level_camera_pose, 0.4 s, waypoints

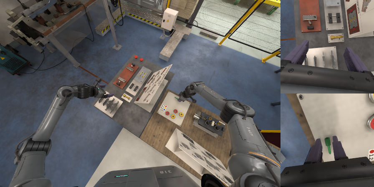R 402 898 288, 0 100 -1, -58 0 -81, 30. L -256 681 290, 38 84 40, 69 3 -72, 94. Camera 931, 0 93 36, 100 0 0
R600725322500600499442500419030 L436670322538584540569503428094

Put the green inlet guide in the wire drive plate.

R601729322500600499442500419030
